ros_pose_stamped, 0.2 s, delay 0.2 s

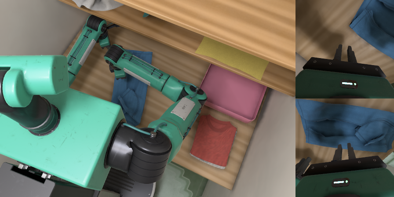R 471 40 100, 8 -2 -100, -87 -48 -6, 19. L 620 187 71, 13 -5 -99, -82 -56 -8, 18. Base. Camera -22 -304 1265, 33 15 -93, 35 -94 -2
right_pose: {position: {x: 0.4713, y: 0.0404, z: 0.0999}, orientation: {x: -0.861, y: 0.508, z: -0.038, w: 0.011}}
right_gripper: {position: 0.0185}
left_pose: {position: {x: 0.6195, y: 0.1872, z: 0.0711}, orientation: {x: -0.882, y: 0.467, z: -0.068, w: 0.008}}
left_gripper: {position: 0.0184}
base: {forward: 0.0000, left: 0.0000, turn_left: 0.000}

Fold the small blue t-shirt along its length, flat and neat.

right_pose: {position: {x: 0.5320, y: 0.0021, z: 0.0797}, orientation: {x: -0.842, y: 0.540, z: -0.020, w: 0.014}}
right_gripper: {position: 0.0184}
left_pose: {position: {x: 0.6281, y: 0.1495, z: 0.0657}, orientation: {x: -0.857, y: 0.511, z: -0.060, w: 0.001}}
left_gripper: {position: 0.0182}
